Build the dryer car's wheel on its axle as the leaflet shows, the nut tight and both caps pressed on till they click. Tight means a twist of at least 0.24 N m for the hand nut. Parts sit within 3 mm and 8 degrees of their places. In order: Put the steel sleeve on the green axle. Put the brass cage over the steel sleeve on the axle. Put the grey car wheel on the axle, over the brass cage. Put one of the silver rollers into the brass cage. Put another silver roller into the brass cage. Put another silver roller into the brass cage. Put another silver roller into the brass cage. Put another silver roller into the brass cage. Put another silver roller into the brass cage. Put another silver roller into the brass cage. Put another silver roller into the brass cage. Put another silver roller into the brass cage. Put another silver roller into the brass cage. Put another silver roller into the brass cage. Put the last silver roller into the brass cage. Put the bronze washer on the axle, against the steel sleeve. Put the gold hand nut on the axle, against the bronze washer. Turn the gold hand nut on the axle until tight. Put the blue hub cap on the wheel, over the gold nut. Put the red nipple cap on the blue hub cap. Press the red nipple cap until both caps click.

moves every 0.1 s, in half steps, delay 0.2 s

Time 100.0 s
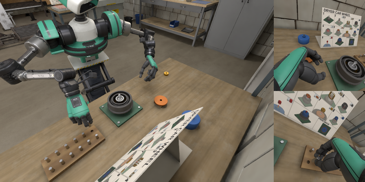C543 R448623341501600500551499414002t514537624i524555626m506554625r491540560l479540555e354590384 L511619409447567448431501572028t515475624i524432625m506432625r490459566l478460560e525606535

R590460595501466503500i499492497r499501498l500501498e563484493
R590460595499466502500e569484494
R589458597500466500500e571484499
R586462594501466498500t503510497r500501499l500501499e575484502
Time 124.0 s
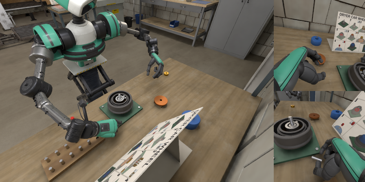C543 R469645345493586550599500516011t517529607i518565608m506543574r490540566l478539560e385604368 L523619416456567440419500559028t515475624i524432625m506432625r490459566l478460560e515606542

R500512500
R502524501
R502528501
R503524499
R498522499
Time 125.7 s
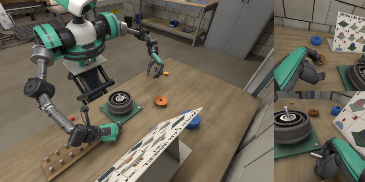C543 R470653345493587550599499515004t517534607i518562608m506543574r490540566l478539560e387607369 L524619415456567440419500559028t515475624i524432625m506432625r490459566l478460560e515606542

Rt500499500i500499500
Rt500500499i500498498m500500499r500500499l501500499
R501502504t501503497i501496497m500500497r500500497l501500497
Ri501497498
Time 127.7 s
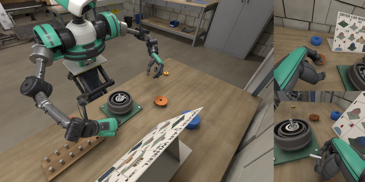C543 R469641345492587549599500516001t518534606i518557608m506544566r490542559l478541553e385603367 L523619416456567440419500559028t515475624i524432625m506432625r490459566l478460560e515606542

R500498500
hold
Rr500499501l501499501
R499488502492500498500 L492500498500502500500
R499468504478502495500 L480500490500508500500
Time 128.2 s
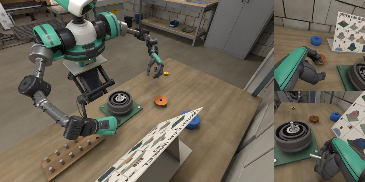C543 R469640345492587549599500516002t518534606i518557608m506544567r490542560l478541554e385602367 L523619416456567440419501559028t515475624i524432625m506432625r490459566l478460560e515606542

R498446508463506492500 L464498480500516500500
R495426509449506488500 L452496472500520500500
R494416511441506488500 L450498472500520500500
R496412511437506487500 L459498477500516500500
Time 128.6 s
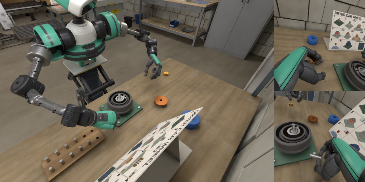C543 R469629345499597523599498513002t518534606i518557608m506544567r490541560l479540555e374600365 L516619411450567445426500568028t515475624i524432625m506432625r490459566l478460560e516609538

R498418514437508488500t500503499i501497499 L473500485500510500500
R498426512437508488500t500504498i501496498r500501499
R498448512436506490500m500500499l500501499 L498500499500502500500
R499472510436506490500t500504498i500496498m500500498r500501498l500501498e470484503 L499500502
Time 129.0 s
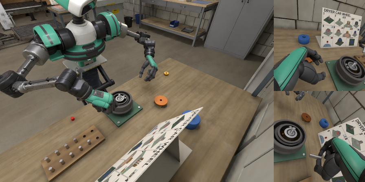C543 R469614346507597478599495509001t518534606i519557608m506544567r490541560l479540555e364593364 L511619409447567448431500572028t515475624i524432625m506432625r490459566l478460560e516612534

R501492509444506493500t501505498i501495498m500500497r500501497e478492504
R501500504456504494500t501504498i501496498l500501498
R505502512468504496500
R508500528478502497500t500503499i500497499
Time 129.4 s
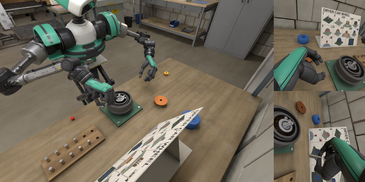C543 R469611346510584447599493508001t518535606i519556608m506544565r490542558l478541552e359591365 L511619409446567449431500572028t515475624i524432625m506432625r490459566l478460560e516611534

R516496549482502498500t500502499i500498499m500500501r500500501l501499501
R519494565482502498500m500500502r500499502l501499502
R523494574479502500500m500500503
R524494579479502500500t500503499
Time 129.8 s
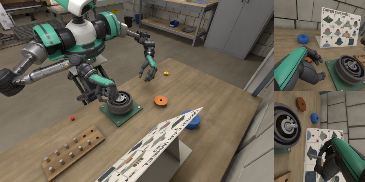C543 R472611354510575435599493507001t518534606i519557608m506544565r490542558l479541553e362593365 L511619409446567449431500572028t515475624i524432625m506432625r490459566l478460560e516611534

R524496579477504499500i500497498m500500501
R522494576478504497500t500504498i500496498m500500499e569508501
R523502574475502499500m500500498r500501499l500500499e570506503
R520512571473502498500t501505498i501495498m500500497r500501498l500501498 L500498500
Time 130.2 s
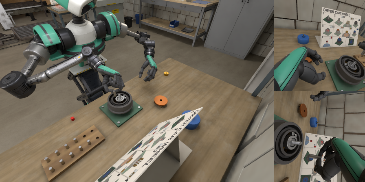C543 R477609371510563423599492506001t517535606i518556608m506544567r490542559l479541554e375596364 L511619409446567449431500572028t515475624i524432625m506432625r490459566l478460560e516611534

R516528562479502500500t501504498i501496498
R513540546490502499500
R508546528496500501500t501505498i501496498m500501499r499501499
R504544514t500503499i500497499r499500499
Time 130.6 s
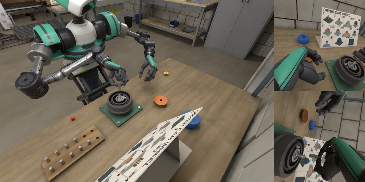C543 R480615382509553416600492506001t518535606i519556608m506544564r490542557l479541552e387599367 L511619409446567449431500572028t515475624i524432625m506432625r490459566l478460560e516611534

R501532504t500502499i500498499m500500501r500500501l500500501
Rm500499503r500499502l500499502
R500502500
Rm500500503r500499502l501499502
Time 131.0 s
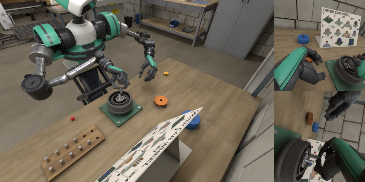C543 R480620383509552415600493506001t518534606i518557608m506544565r490542558l478541553e387603368 L511619409446567449431500572028t515475624i524432625m506432625r490459566l478460560e516611534

hold
R500500500
R500502500
R502506501
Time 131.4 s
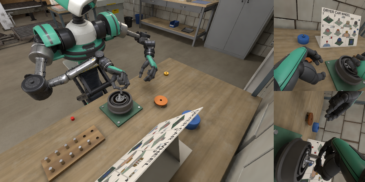C543 R481620383509553415600493506001t518534606i518557608m506544567r490541560l479540554e387603368 L511619409446567449431500572028t515475624i524432625m506432625r490459566l478460560e516611534

R502508501
R502508501
R502508501
R499508502
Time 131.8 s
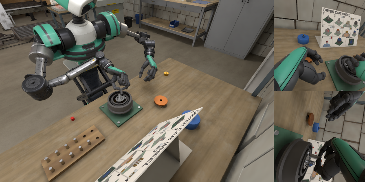C543 R481622383509553415600493507001t518534606i518557608m506544567r490541560l479540554e387603368 L511619409446567449431500572028t515475624i524432625m506432625r490459566l478460560e516611534

R499512502
R498516499
R500522500
R500522500
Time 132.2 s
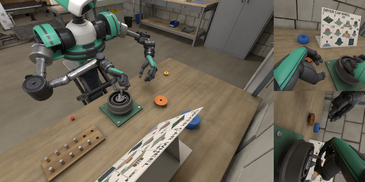C543 R481624383509553415600493507001t518534606i518557608m506544567r490541560l479540554e387604368 L511619409446567449431500572028t515475624i524432625m506432625r490459566l478460560e516611534

R500516500
Re501496498
hold
R499498502
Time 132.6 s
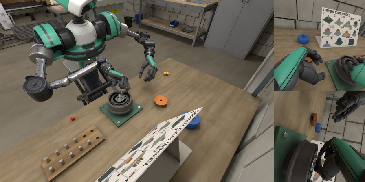C543 R481628383509553415600493506001t518534606i518557608m506544567r490541560l479540554e386605368 L511619409446567449431500572028t515475624i524432625m506432625r490459566l478460560e516611534

hold
hold
Rt500501500
Ri500499500
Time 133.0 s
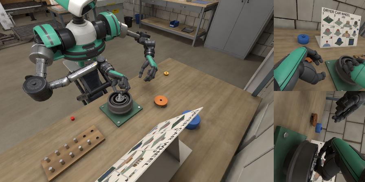C543 R481628383509553415600493506001t518534606i518557608m506544567r490541560l479540554e387605368 L511619409446567449431500572028t515475624i524432625m506432625r490459566l478460560e516611534

Rt500499500i500501500
Rt500499500i500502500
Rt500498500i500502499
Rt500497500i500503500
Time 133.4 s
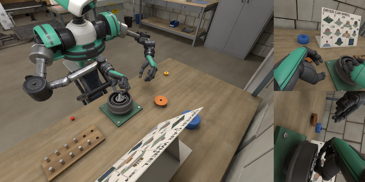C543 R481628383509553415600493507003t518533606i518558609m506544568r490541560l479540554e387605368 L511619409446567449431500572028t515475624i524432625m506432625r490459566l478460560e516611534

Rt500493500i499509500m500500502r500500502l500500502
R501500498t500492501i499510500m500499504r500500503l500499503
Rt500495500i499507499m500499505l500498503
Rm500500504r500500502l500499503
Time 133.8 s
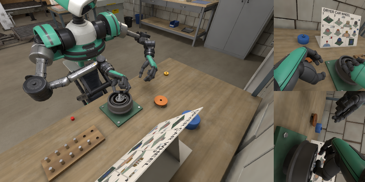C543 R481628383509553415600493507015t518526607i518567608m506544570r490541562l479539557e387605368 L511619409446567449431500572028t515475624i524432625m506432625r490459566l478460560e516611534

Rr500500502
Rm500500502
Rt499500500r500500502
Rr500499501
R499498502r500499501
